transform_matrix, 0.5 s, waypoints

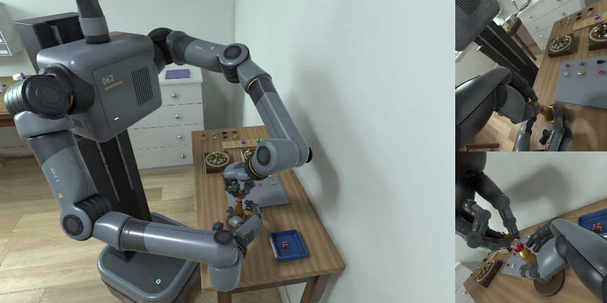R 500 -24 837, -67 70 -26, 72 69 0, 38, tips 17 19 124, 26 74 125, 6 74 125, -13 40 67. L 496 -20 901, 0 0 -100, 98 -21 0, 4, tips 16 -36 123, 24 -57 124, 6 -55 124, -14 -43 56. Base. Camera 709 -512 1441, -37 72 -59, 89 45 0
right matrix: -0.177 0.725 -0.666 0.500 0.188 0.689 0.700 -0.024 0.966 -0.001 -0.258 0.837; gripper: 0.038; thumb: 0.017 0.019 0.124; index: 0.026 0.074 0.125; middle: 0.006 0.074 0.125; ring: -0.013 0.040 0.067
left matrix: 0.207 0.978 -0.002 0.496 0.978 -0.207 -0.001 -0.020 -0.002 -0.002 -1.000 0.901; gripper: 0.004; thumb: 0.016 -0.036 0.123; index: 0.024 -0.057 0.124; middle: 0.006 -0.055 0.124; ring: -0.014 -0.043 0.056
base: 0.000 0.000 0.000

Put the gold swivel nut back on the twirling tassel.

right gripper: 0.027; thumb: 0.017 0.025 0.124; index: 0.026 0.069 0.125; middle: 0.006 0.069 0.125; ring: -0.013 0.040 0.066
left matrix: 0.234 0.972 -0.002 0.496 0.972 -0.234 -0.001 -0.021 -0.002 -0.002 -1.000 0.900; gripper: 0.000; thumb: 0.019 -0.055 0.117; index: 0.024 -0.046 0.120; middle: 0.006 -0.046 0.120; ring: -0.013 -0.043 0.056
